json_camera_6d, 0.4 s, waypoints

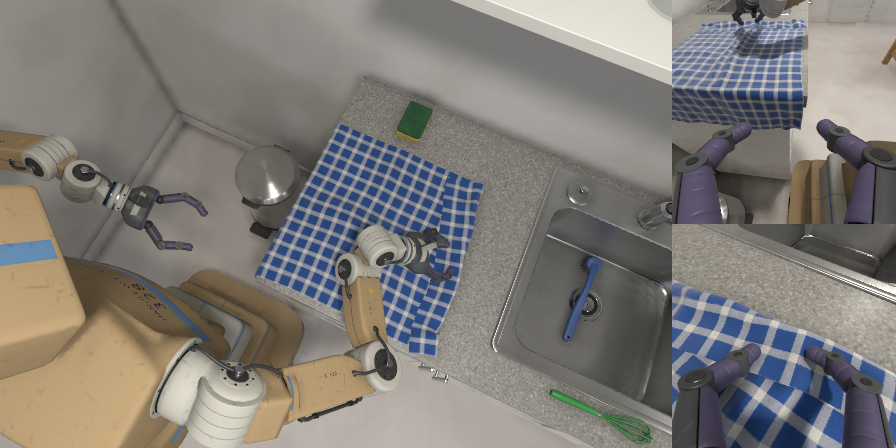R 259 78 1046, 75 14 65, 7 95 -29, 45, tips 0 -31 146, 0 30 147. L -312 11 982, 82 40 41, -31 91 -28, 65, tips 0 41 146, 0 -41 146. Camera 1956, 1 -29 -96
{"right": {"position": [0.259, 0.078, 1.046], "rotation": [0.658, -0.264, -0.706, 0.072, 0.954, -0.290], "gripper": 0.045, "thumb": [0.000, -0.031, 0.146], "index": [0.000, 0.030, 0.147]}, "left": {"position": [-0.312, 0.011, 0.982], "rotation": [0.484, -0.109, -0.868, -0.305, 0.909, -0.284], "gripper": 0.065, "thumb": [0.000, 0.041, 0.146], "index": [0.000, -0.041, 0.146]}}

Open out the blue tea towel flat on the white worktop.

{"right": {"position": [0.259, 0.080, 1.051], "rotation": [0.655, -0.267, -0.706, 0.075, 0.954, -0.291], "gripper": 0.045, "thumb": [0.000, -0.031, 0.146], "index": [0.000, 0.030, 0.147]}, "left": {"position": [-0.312, 0.011, 0.982], "rotation": [0.484, -0.109, -0.868, -0.305, 0.909, -0.284], "gripper": 0.066, "thumb": [0.000, 0.041, 0.146], "index": [0.000, -0.040, 0.146]}}
